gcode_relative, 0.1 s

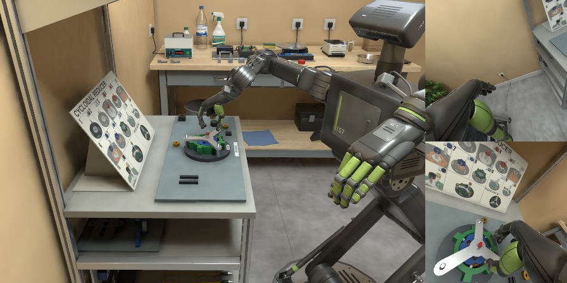R 408 -363 101, 5 3 -100, 71 -71 2, 42, tips 15 18 124, 24 75 126, 6 76 125, -10 40 66, -22 39 59. L 350 306 261, -1 0 -100, -100 -1 1, 96, tips 15 12 123, 21 -106 124, 4 -106 125, -13 -107 122, -28 -104 102. Base. Camera 781 691 618, -30 -83 -46, -94 34 1

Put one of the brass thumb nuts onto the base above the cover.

T1 G91 G1 X7.4 Y-3.0 Z5.0 A-0.3 B0.2 C4.6 S41.8
